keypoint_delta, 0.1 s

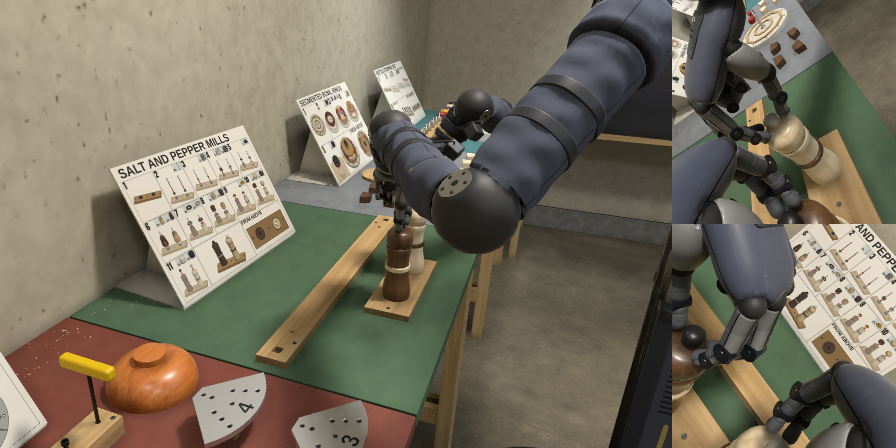R 172 401 1066, 0 100 1, -100 0 1, 21, tips 15 27 125, 25 64 126, 6 64 125, -10 42 56, -22 42 51. L 129 402 955, 0 100 0, -22 0 -98, 23, tips 14 -28 125, 24 -66 126, 6 -66 125, -10 -42 56, -22 -42 51. Base. Camera 579, 1 39 92, 100 -2 0

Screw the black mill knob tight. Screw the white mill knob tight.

R501500502502500519497500477t500498500i499506499m500504500r500499506l500499504 L501500500518500495477500505t501503500i500497500m500498500r500500505l501502505 B500500500
